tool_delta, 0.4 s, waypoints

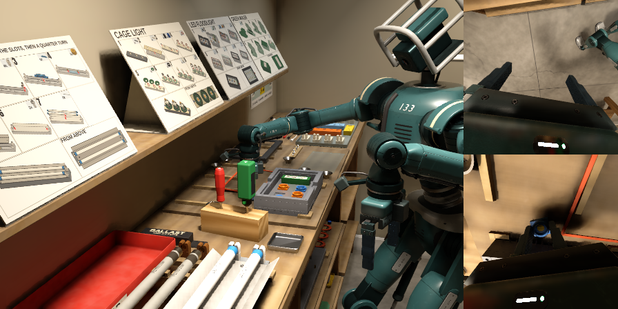R 46 641 1661, 0 100 0, -5 0 100, 33. L 286 492 945, 1 100 0, 62 0 78, 110. Base. Camera 675, -1 29 96, 100 2 0

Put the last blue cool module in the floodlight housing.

R484497438500500506467 L500500500 B500500500
